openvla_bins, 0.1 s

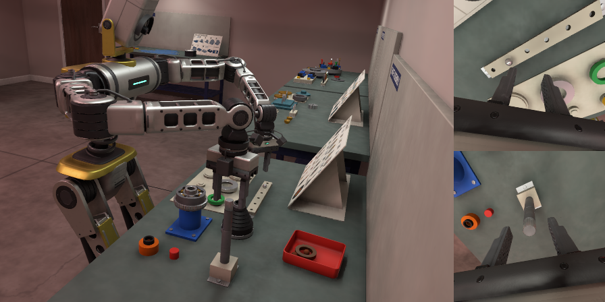R 6 114 873, -7 93 36, 87 23 -44, 56. L 119 65 1337, -7 93 35, -88 10 -46, 40. Base. Camera 632, 7 -93 -35

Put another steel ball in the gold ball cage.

128 128 128 128 128 128 130 133 133 136 130 118 122 92 128 128 128
